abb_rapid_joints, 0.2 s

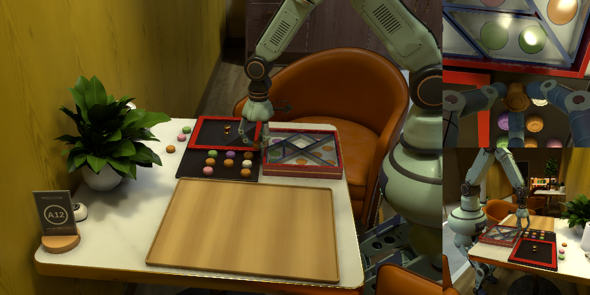R joints 2 27 113 1 30 -79, 427 -14 821, 1 1 -100, 25 97 1, 25, tips 0 -20 146, 18 10 147, -18 10 146. Torso joints 230. Base. Camera 153 1219 1538, 26 -82 -50, -96 -29 -2
MoveAbsJ [1.9,26.8,113.1,1.3,30.1,-78.5], vmax, fine, tool0;
g_MoveTo 24.9;
Set_thumb [0.0,-20.1,146.3];
Set_index [18.3,10.2,146.6];
Set_middle [-17.6,10.1,146.2];
Set_torso [230.0];
Set_base [0.0,0.0,0.0];

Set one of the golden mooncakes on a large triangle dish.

MoveAbsJ [2.7,22.7,121.9,1.3,25.8,-87.3], vmax, fine, tool0;
g_MoveTo 10.5;
Set_thumb [0.0,-15.3,145.2];
Set_index [11.3,6.5,143.7];
Set_middle [-10.9,6.3,143.5];
